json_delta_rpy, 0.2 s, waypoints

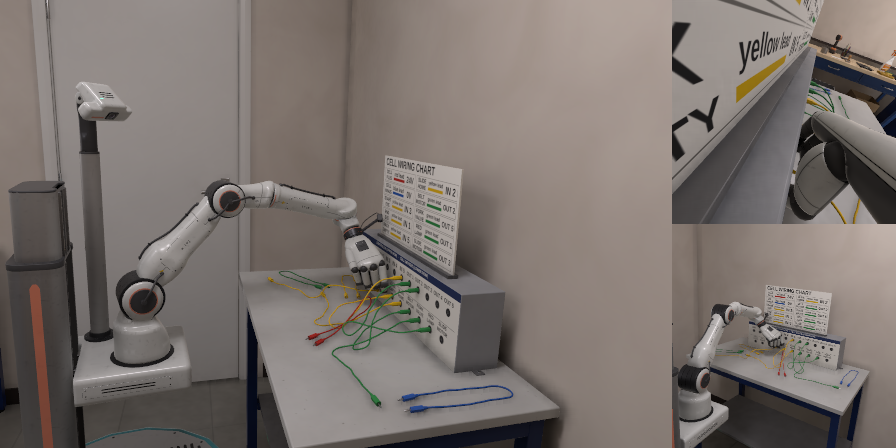R 785 -55 49, 30 -3 -95, -13 -99 -1, 0, tips 24 53 154, 26 80 157, 9 64 89, -14 62 79, -32 60 73. Base. Camera 77 -1394 573, 37 91 -20, 93 -37 4

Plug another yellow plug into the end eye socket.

{"arm": {"position": {"x": -8.2, "y": 1.1, "z": -2.0}, "rotation": {"roll": 0.0, "pitch": 0.1, "yaw": 0.0}, "grip": 0.02, "thumb": {"thumb_x": 0.0, "thumb_y": -4.0, "thumb_z": 0.0}, "index": {"index_x": -0.1, "index_y": 1.6, "index_z": -0.9}, "middle": {"middle_x": -0.1, "middle_y": 0.6, "middle_z": -1.0}, "ring": {"ring_x": -0.2, "ring_y": 0.2, "ring_z": -0.6}, "little": {"little_x": 0.4, "little_y": 0.0, "little_z": 0.6}}, "base": {"forward": -0.5, "left": 0.4, "turn_left": 0.0}}
